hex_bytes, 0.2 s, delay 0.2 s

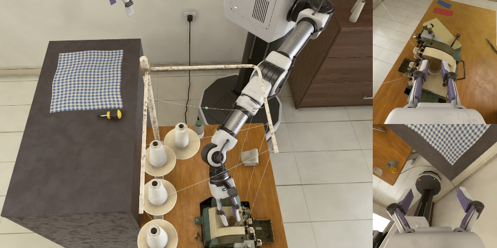R -238 727 938, 7 100 -6, -70 9 71, 96. L 142 1001 252, 26 62 -74, -94 0 -33, 29. Camera 1196, 0 85 52, 100 0 0

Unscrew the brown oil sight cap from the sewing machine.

8087F18018008007FF0008047F080A68480A929899
